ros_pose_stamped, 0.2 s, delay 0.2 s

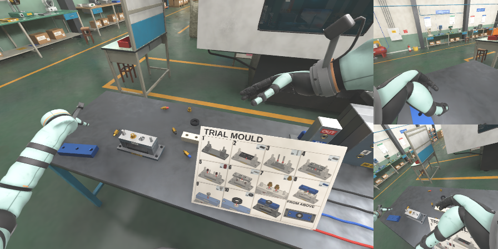R 427 -102 417, -18 86 -48, 92 -3 -40, 81, tips 13 -10 103, 18 89 104, 3 89 105. L 562 529 153, 60 -10 -79, -17 -99 -1, 20, tips 12 -16 105, 13 -62 106, 5 -36 62. Base. Camera 122 8 612, 72 8 -69, 10 -99 -1
right_pose: {position: {x: 0.4269, y: -0.1024, z: 0.4173}, orientation: {x: -0.683, y: -0.524, z: -0.220, w: 0.459}}
right_gripper: {position: 0.0806}
right_thumb: {thumb_x: 0.0126, thumb_y: -0.0103, thumb_z: 0.1033}
right_index: {index_x: 0.0178, index_y: 0.0890, index_z: 0.1043}
right_middle: {middle_x: 0.0034, middle_y: 0.0895, middle_z: 0.1053}
left_pose: {position: {x: 0.5620, y: 0.5290, z: 0.1526}, orientation: {x: 0.943, y: -0.082, z: 0.321, w: 0.024}}
left_gripper: {position: 0.0204}
left_thumb: {thumb_x: 0.0125, thumb_y: -0.0163, thumb_z: 0.1047}
left_index: {index_x: 0.0126, index_y: -0.0621, index_z: 0.1057}
left_middle: {middle_x: 0.0052, middle_y: -0.0363, middle_z: 0.0620}
base: {forward: 0.0000, left: 0.0000, turn_left: 0.000}

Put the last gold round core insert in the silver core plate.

right_pose: {position: {x: 0.4276, y: -0.1014, z: 0.4170}, orientation: {x: -0.684, y: -0.523, z: -0.219, w: 0.459}}
left_pose: {position: {x: 0.5628, y: 0.5296, z: 0.1517}, orientation: {x: 0.943, y: -0.081, z: 0.321, w: 0.025}}
left_gripper: {position: 0.0198}
left_thumb: {thumb_x: 0.0123, thumb_y: -0.0163, thumb_z: 0.1047}
left_index: {index_x: 0.0124, index_y: -0.0620, index_z: 0.1057}
left_middle: {middle_x: 0.0052, middle_y: -0.0365, middle_z: 0.0617}
base: {forward: 0.0026, left: 0.0734, turn_left: -0.238}
